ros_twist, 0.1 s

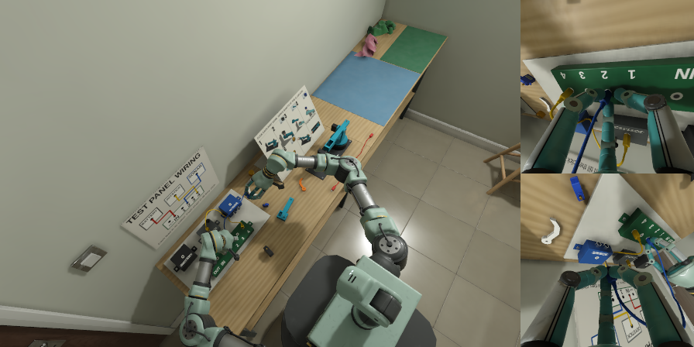R 617 -166 971, 29 54 -79, -15 84 52, 8, tips 0 -9 146, 7 7 147, -16 6 152. L 579 39 879, 14 -31 -94, -38 86 -34, 15, tips 0 21 147, 13 -5 150, -12 -5 150. Base. Camera 130 167 2069, 41 -34 -85, -76 -65 -10

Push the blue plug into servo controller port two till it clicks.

right_twist: {linear: {x: 0.000, y: 0.000, z: 0.000}, angular: {x: 0.00, y: 0.00, z: 0.00}}
right_gripper: {position: 0.000}
right_thumb: {thumb_x: 0.000, thumb_y: 0.000, thumb_z: 0.000}
right_index: {index_x: 0.000, index_y: 0.000, index_z: 0.000}
right_middle: {middle_x: 0.000, middle_y: 0.000, middle_z: 0.000}
left_twist: {linear: {x: 0.000, y: 0.000, z: 0.000}, angular: {x: 0.00, y: 0.00, z: 0.00}}
left_gripper: {position: 0.000}
left_thumb: {thumb_x: 0.000, thumb_y: 0.000, thumb_z: 0.000}
left_index: {index_x: 0.000, index_y: 0.000, index_z: 0.000}
left_middle: {middle_x: 0.000, middle_y: 0.000, middle_z: 0.000}
cmd_vel: {linear: {x: 0.000, y: 0.000}, angular: {z: 0.00}}
